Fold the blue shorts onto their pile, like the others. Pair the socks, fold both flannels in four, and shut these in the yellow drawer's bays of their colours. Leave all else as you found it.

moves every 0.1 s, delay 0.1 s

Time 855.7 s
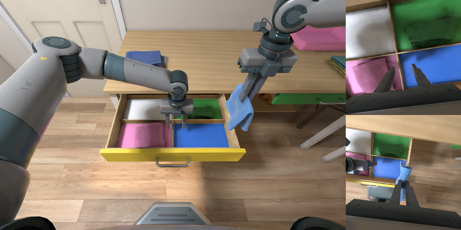C552 R562599341500600500600500499014e634513299 L504658349500600500600500499060e424562340 E500552

L499515499
L499508499
hold
hold
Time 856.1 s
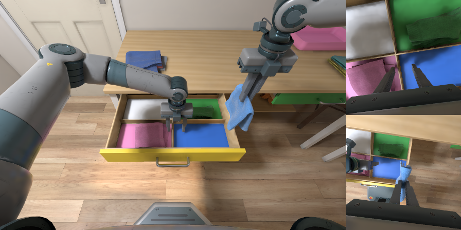C552 R562599341500600500600500499014e634513299 L504662349500600500600500499060e424565340 E500552

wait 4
L498499500
hold
hold
hold
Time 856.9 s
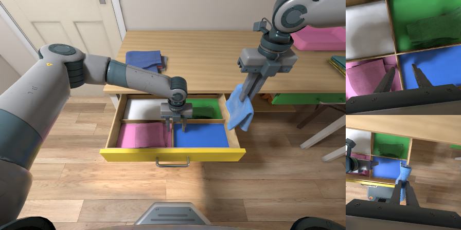C552 R562599341500600500600500499014e634513299 L503662349500600500600500499060e424565340 E500552

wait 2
L500500499
hold
L500501499
hold
L499501499
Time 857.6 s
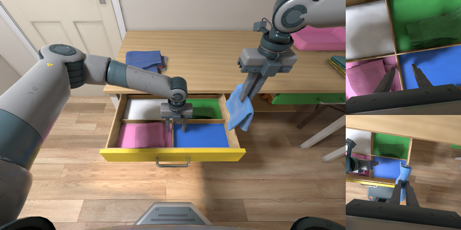C552 R562599341500600500600500499014e634513299 L503663349500600500600500499060e424565340 E500552

hold
L499501499
hold
hold
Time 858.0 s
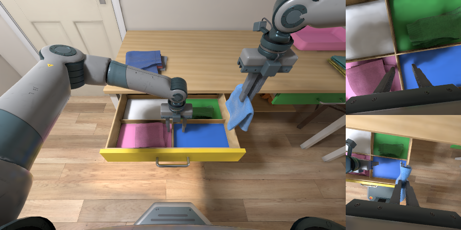C552 R562599341500600500600500499014e634513299 L503663349500600500600500499060e424566340 E500552

L499500499
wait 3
L499501500
L498503500
L498504500
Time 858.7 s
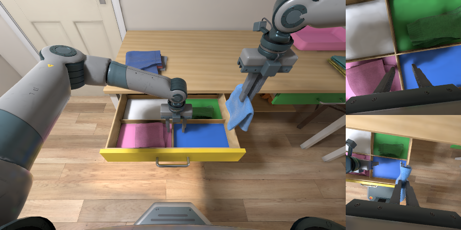C552 R562599341500600500600500499014e634513299 L503664349500600500600500499060e424566339 E500552

L498504500
hold
L499501499
hold
